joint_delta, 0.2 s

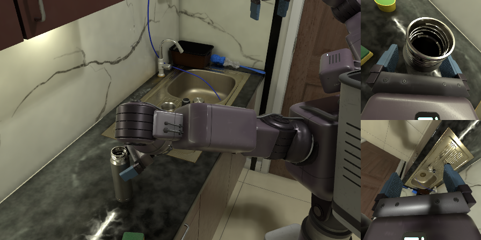R joints 134 34 -58 78 -56 115 -92, 454 72 593, 0 0 -100, 0 100 0, 94. L joints 94 105 -123 126 -143 101 146, 390 621 145, -5 91 -41, 100 6 0, 94. Torso joints 220. Camera -464 730 893, 78 -30 -55, -35 -94 1

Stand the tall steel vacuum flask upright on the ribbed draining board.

L490492497494495494508500
